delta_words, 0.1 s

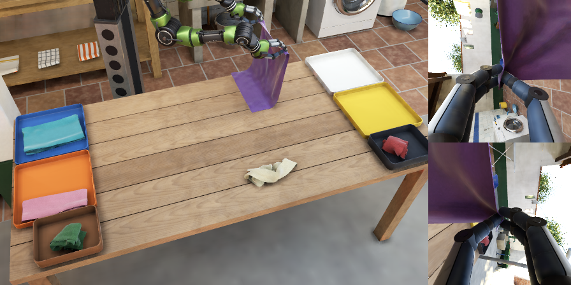R 307 1066 1527, 91 26 32, 24 -97 8, 0, tips 0 -5 146, 12 7 147, -12 7 148. L 224 1072 1802, 95 25 -18, -25 97 5, 0, tips 0 8 146, 12 -4 147, -12 -5 147. Base. Camera 1393, 0 74 67, 100 0 0

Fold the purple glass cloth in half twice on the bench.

R right 25 down 27 away 8 tipnear 1 tipleft 2t500509496i500492497m500492497 L right 26 down 27 away 8 tipleft 2t500497499i500504498m500504498
